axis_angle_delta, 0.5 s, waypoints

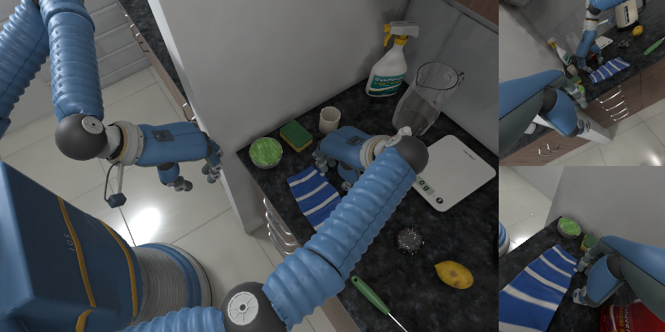R 855 -189 28, 7 -3 -100, 0 100 -3, 56, tips 26 33 198, 42 115 199, 11 116 199, -19 65 106. L 499 -46 162, -1 0 -100, -100 0 1, 36, tips 26 -43 198, 42 -105 200, 11 -106 199, -18 -65 107. Camera 488 -458 865, 17 46 -87, 85 -52 -10

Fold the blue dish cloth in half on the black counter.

right position: -0.8 2.1 -0.1; rotation: -0.41 0.91 0.05 0.1; gripper: 5.8; thumb: 0.0 0.0 0.0; index: 0.0 0.3 0.1; middle: 0.0 0.0 0.0; ring: 0.0 0.0 0.0
left position: 0.0 0.0 0.0; rotation: -0.28 -0.95 -0.09 0.5; gripper: 3.6; thumb: 0.0 0.0 0.0; middle: 0.0 0.0 0.1; ring: 0.0 0.0 0.0
